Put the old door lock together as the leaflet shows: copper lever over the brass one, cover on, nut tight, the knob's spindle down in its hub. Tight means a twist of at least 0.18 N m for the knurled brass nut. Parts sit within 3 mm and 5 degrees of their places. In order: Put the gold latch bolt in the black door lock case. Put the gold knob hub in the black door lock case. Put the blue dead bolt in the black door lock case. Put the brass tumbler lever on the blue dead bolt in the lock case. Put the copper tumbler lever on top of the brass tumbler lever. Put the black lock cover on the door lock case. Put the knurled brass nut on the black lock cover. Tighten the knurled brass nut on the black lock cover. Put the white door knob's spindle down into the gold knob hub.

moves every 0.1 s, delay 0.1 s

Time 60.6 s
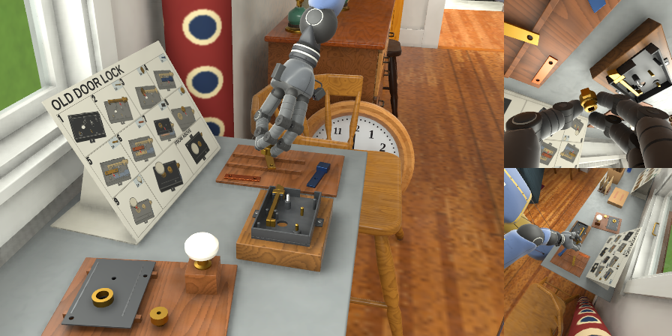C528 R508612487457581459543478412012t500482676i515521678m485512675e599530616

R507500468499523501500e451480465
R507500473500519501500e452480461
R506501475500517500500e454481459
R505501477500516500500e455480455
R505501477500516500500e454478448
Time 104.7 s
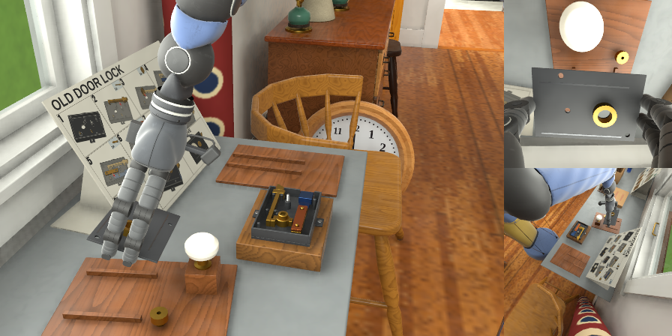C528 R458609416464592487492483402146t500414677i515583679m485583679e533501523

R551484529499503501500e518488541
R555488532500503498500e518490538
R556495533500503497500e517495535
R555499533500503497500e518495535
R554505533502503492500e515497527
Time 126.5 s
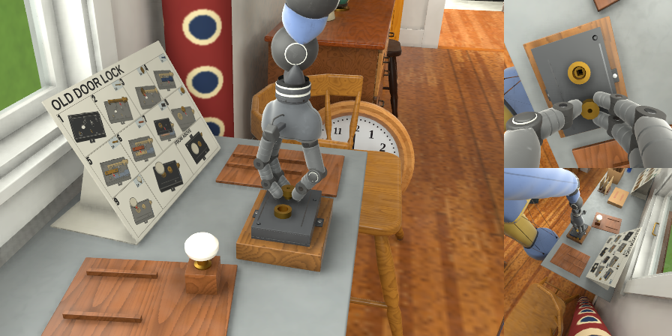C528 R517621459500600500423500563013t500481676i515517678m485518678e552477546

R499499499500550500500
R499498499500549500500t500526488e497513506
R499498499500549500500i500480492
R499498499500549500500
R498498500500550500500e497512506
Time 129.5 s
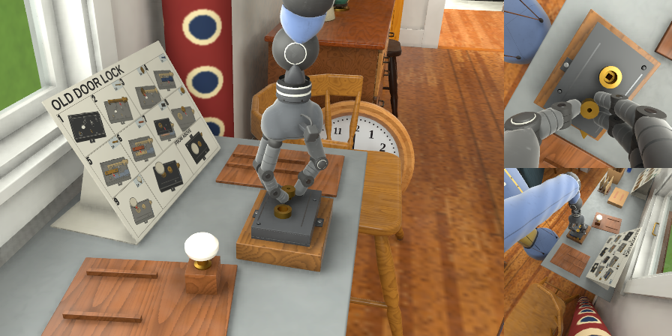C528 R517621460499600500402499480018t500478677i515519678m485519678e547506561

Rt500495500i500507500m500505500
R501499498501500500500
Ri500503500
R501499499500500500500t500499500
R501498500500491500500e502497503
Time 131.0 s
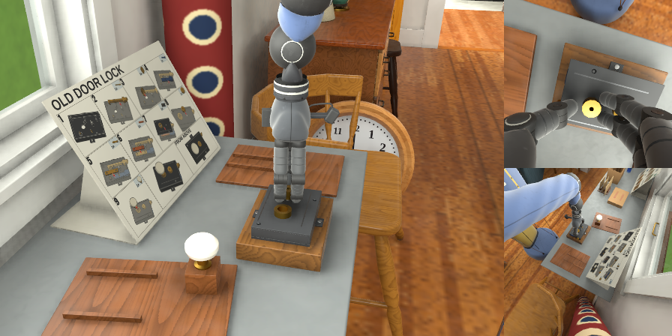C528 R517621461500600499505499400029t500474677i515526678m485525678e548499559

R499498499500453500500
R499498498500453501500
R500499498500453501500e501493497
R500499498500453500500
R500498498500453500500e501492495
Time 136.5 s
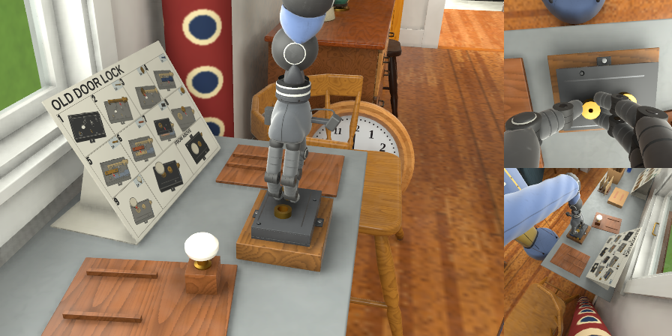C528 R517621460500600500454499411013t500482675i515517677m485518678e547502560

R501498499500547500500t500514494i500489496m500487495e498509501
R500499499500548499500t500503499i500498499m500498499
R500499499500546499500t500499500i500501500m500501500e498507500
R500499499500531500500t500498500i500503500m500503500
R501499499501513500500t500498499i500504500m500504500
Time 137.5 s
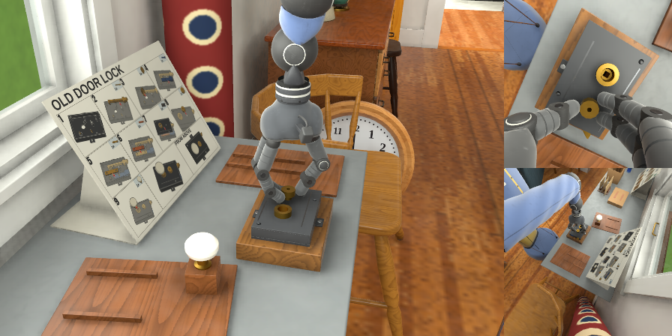C528 R517621460500600500403500477023t500477675i515522677m485523678e546505560

R501497500500455501500t500499501i500501500m500501500
R501497500500453500500t500498501e503493502
R500498501500452500500t500497502i500502501m500502501
R500499501500453500500t500498501m500501500e502495501
R499499500500453500500m500501500
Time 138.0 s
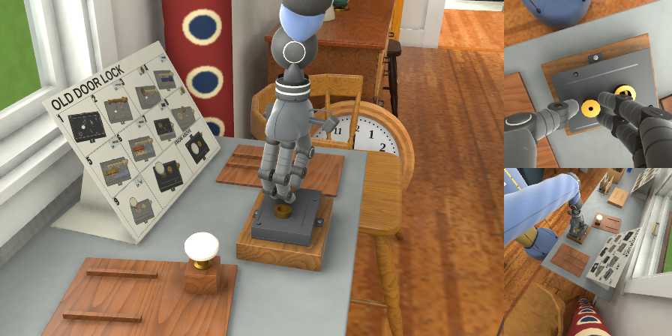C528 R517621461500600500460500408028t500474676i515524678m485525678e548501560

R499498499500453501500t500499500i500501500e502494499
R500499499500452501500
R500498499500453500500e501494497
R499498499500452500500
R499499498500453501500e501492497
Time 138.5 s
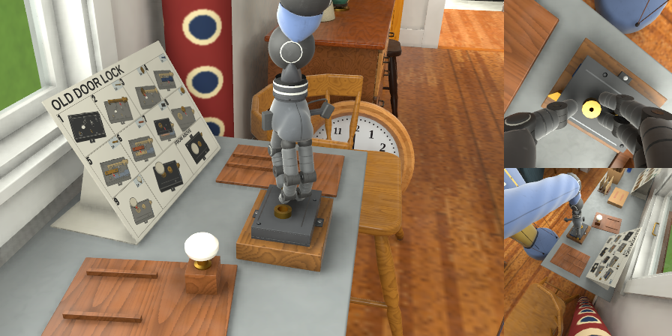C528 R516621461500600499547499412029t500473676i515525678m485525678e548497558

R500499498500453501500
R500498498500452500500
R500499498500453500500e501493496
R500499498500453501500
R500498498500451501500e501491495
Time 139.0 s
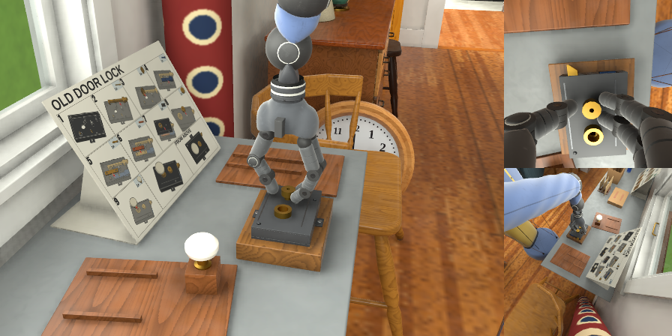C528 R516621460501600500596499471029t500473676i515525678m485525678e549493556

R501498497500450501500
R501498497500451501500e501491494
R501499498500451500500
R502498498500451500500e502491494
R503499498500451500500
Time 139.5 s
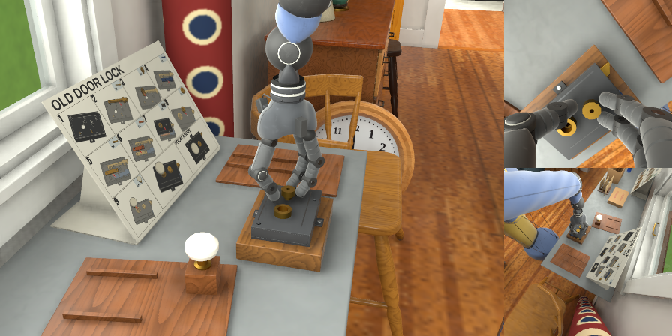C528 R516621459501600500580499560029t500473676i515525678m485525678e549488552

R502498497500451501500e502491495
R502498498500451501500
R503499498500450500500e502491495
R503499499500450500500
R502499499500450500500e502491494
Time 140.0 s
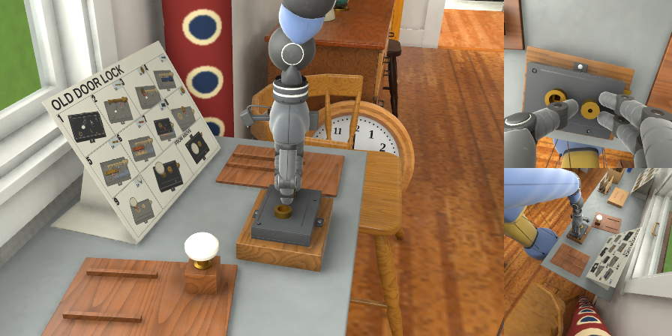C528 R516621459500600501491499600028t500474676i515525678m485525678e551481548

R502500499500451500500
R503500500500452501500e503492496
R503500500499451501500t500507500i500493500m500493500
R502499500500451500500t500511500i500489500m500488500e503491496
R502499500500454500500t500505500i500496500m500496500
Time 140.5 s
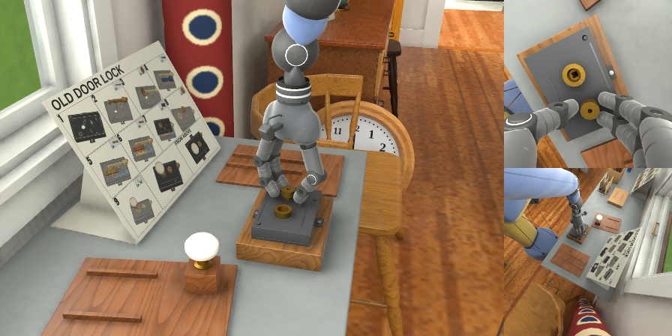C528 R517621459500600500415500553019t500479677i515520678m485520678e552475544

R501498499500471500500t500506497i500496498m500495498
R501499499500490500500t500516492i500490495m500488494
Rt500526487i500482492m500480491
R501498499500500500500
Rt500525488m500480492
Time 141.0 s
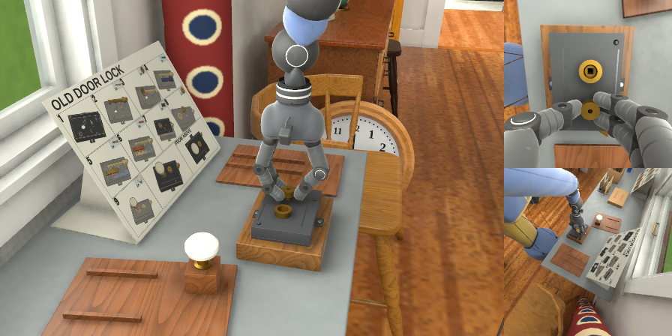C528 R518621459500600500404500529014t500481675i515516676m485518677e553474543

R500497499500503500500i500484494
R500497499500521500500t500520492i500488496m500483494e499504503
R499497498500539500500t500518492i500489496m500485494
R499497498500548500500t500521490i500487495m500483493
R499498499500550500500t500524489i500485494m500480492e496512507
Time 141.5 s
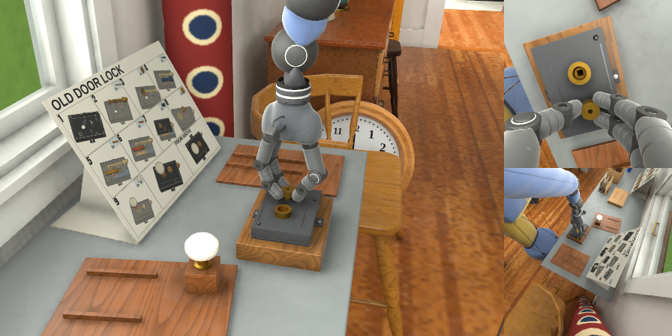C528 R517621459500600500422500563014t500481676i515516677m485519677e552475544

R499498499500550500500t500525488i500484494
R499498499500549500500i500485494
R499498499500550500500m500479491e497512507
R499498500500549499500
R499498500501550499500
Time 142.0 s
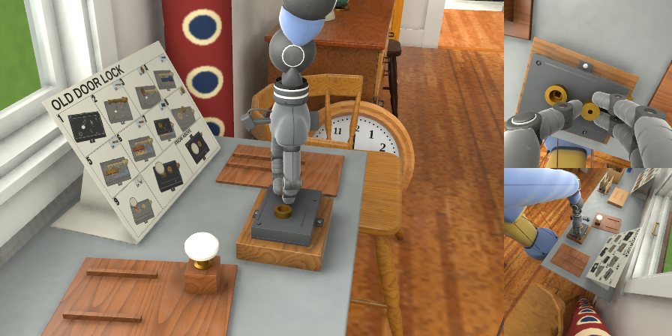C528 R516621459500600500514500599013t500482675i515515676m485519677e550483549

R499498500501550500500e497512507
R499498500500549500500
R500498500500550500500e498511508
R500498501500549500500
R500498500501549500500
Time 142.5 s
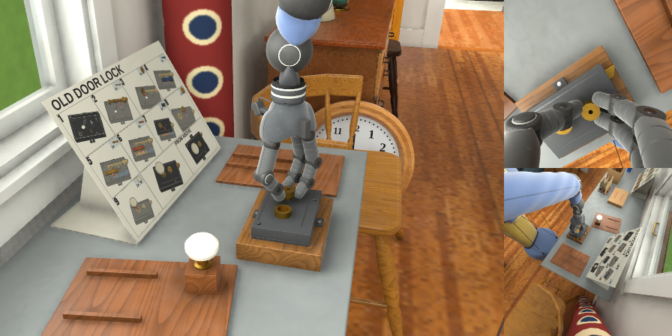C528 R516621460501600500583499556012t500482675i515515677m485519678e549487552

R500498500500550500500e499511507
R500498500500550500500
R501498500500550500500
R501498500500548500500e500509507
R501498500500548500500
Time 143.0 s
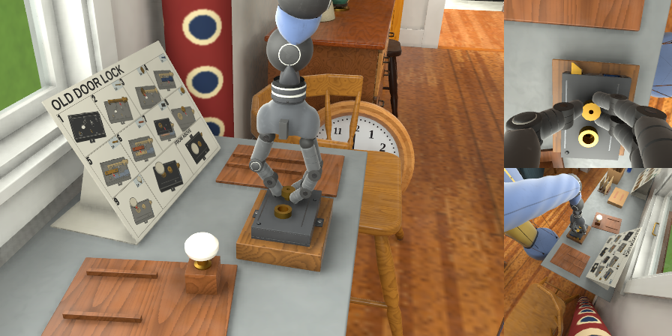C528 R516622460501600499594499467012t500483675i515516677m485520678e548493556

R501498500500547500500
R501498499500548500500e499510505
R501498499500548500500
R501498499500547500500
R500498499500547500500e499509503
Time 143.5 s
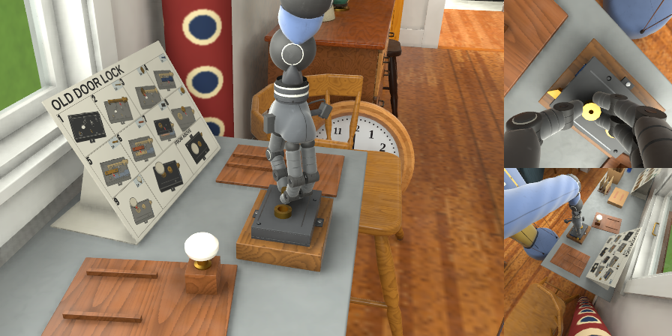C528 R517622461500600499534499406012t500483675i515516677m485520678e548498558

R500498499501547500500t500522489m500477490
R500498498501548500500e498507503
R500498499500547500500
R500498499500547500500e499508503
R499498499500548500500t500520490i500486494m500479491
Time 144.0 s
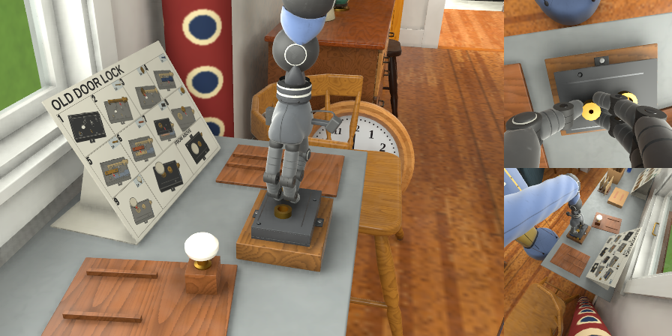C528 R518622460500600500449499414012t500483675i515516677m485519677e547502560

R499498499500548500500t500509496i500494498m500490497e499506502
R499498499500548500500t500501500i500501500m500501500
R499498499500542500500t500499500i500502500m500502500
R500498500500524500500t500498500i500504500m500504500
R500499501501508500500t500498499i500504500m500504500
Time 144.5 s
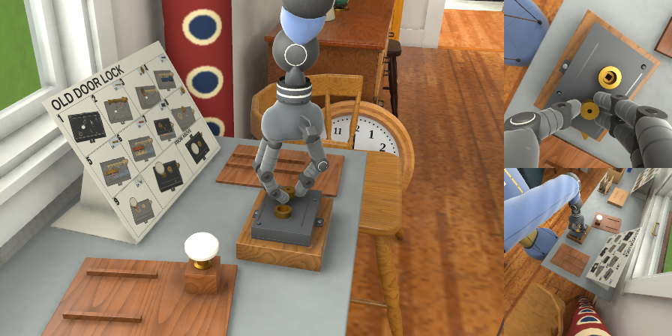C528 R517621459499600500402499479018t500479676i515518677m485521678e546506560

R501499500i500503500m500503500
Rt500499499
hold
hold
R502499499t500499500i500502500
Rt500498501
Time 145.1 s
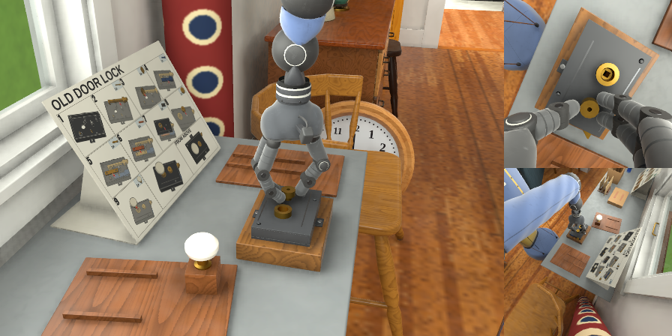C528 R517621460500600500402500481024t500477675i515522677m485524678e546506560

Ri500503501m500501501
Rt500498502
Rt500498501
R501498499500499500500
R501498499500486500500e502497503
R501497500500467500500
R501497501500455500500e503494502
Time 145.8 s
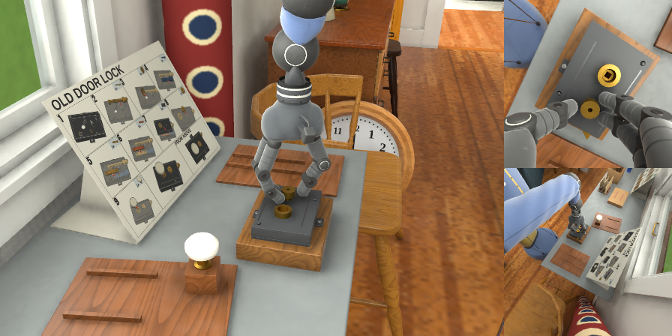C528 R518621460500600500404500473029t500474677i515524678m485525678e546505560

R500497500500453500500
R500498500500452501500e503494501
R500499500500453501500
R500499500500452500500e502495501
R499498500500452500500
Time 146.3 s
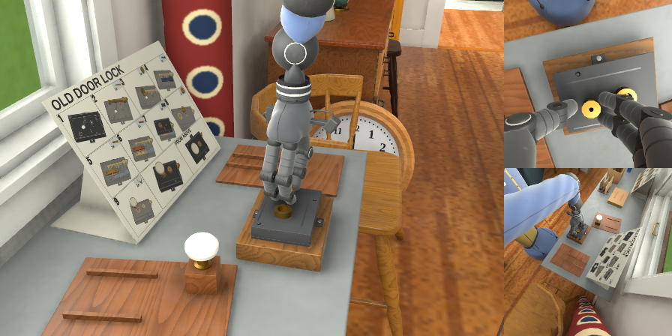C528 R517621461499600500458500409029t500473677i515524678m485525678e548502560

R499498499500453500500e502492499
R500499499500453500500
R500498498500452501500
R500499499500453501500e501494498
R499499499500453501500
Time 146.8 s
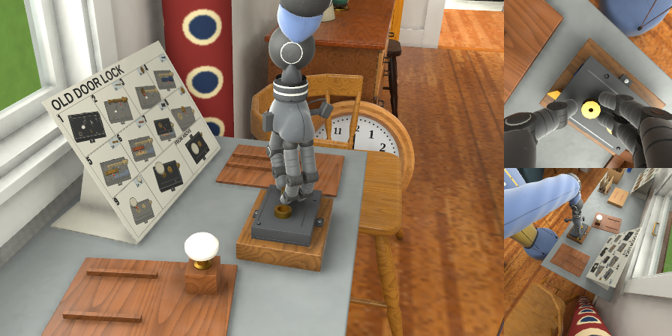C528 R517621461500600499544499410029t500473677i515524678m485525678e548498558

R499498498500453500500e501492496
R500499498500453500500
R500498498500452501500e501492495
R500498498500453501500
R501498497500452501500e501492494
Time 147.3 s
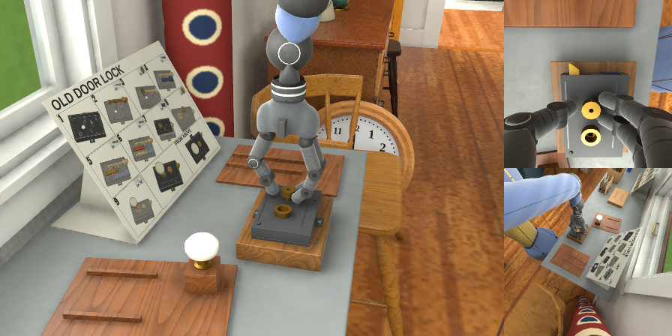C528 R516621460500600500599499487029t500473677i515524678m485525678e549491555

R502499497500452500500
R501499497500451500500e500493494
R501498498500451501500
R502498498500451501500e502490495
R503499498500450500500
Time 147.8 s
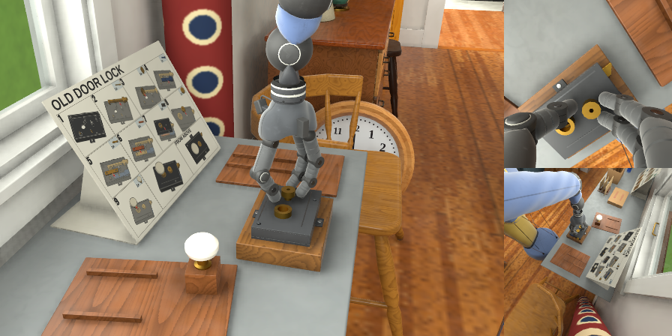C528 R516621459500600500571500570029t500473677i515525678m485525678e549486551

R503498498500450500500e502490494
R503499498500450500500
R503499498500451501500e502491495
R502499499500451501500
R502499499500451500500e502492494
